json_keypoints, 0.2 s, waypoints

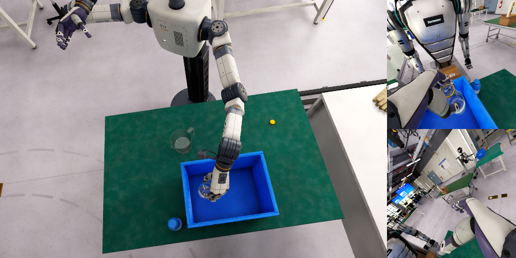R 490 -226 671, 71 66 -24, 67 -74 -4, 96, tips 15 -12 123, 21 106 124, 4 106 125, -13 107 122, -28 104 102. L 771 462 390, 22 -38 -90, -87 -50 0, 36, tips 14 -19 124, 21 -68 125, 4 -73 125, -13 -67 122, -28 -66 109. Camera 901 525 1350, -33 -21 -92, -41 91 -6
{"right": {"points": [404.4, -304.8, 700.5, 450.6, -182.8, 673.5, 528.7, -268.5, 669.2], "thumb": [14.9, -11.9, 123.1], "index": [21.1, 105.6, 124.2], "middle": [3.9, 106.2, 125.3], "ring": [-12.5, 106.7, 121.6], "little": [-28.1, 104.4, 102.2]}, "left": {"points": [745.1, 507.3, 497.8, 746.7, 447.7, 389.9, 795.5, 475.9, 389.8], "thumb": [14.5, -19.1, 124.4], "index": [21.3, -68.1, 125.5], "middle": [4.3, -72.7, 125.2], "ring": [-12.5, -66.6, 121.7], "little": [-27.7, -66.5, 109.1]}}

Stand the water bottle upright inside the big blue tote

{"right": {"points": [404.6, -304.4, 700.5, 450.9, -182.4, 673.4, 529.0, -268.0, 669.1]}, "left": {"points": [748.7, 502.3, 446.0, 753.4, 450.8, 335.7, 789.0, 471.4, 335.3], "thumb": [15.5, -49.2, 116.4], "index": [20.3, -50.5, 119.6], "middle": [3.9, -63.9, 122.2], "ring": [-12.4, -62.5, 120.6], "little": [-27.6, -66.3, 109.1]}}
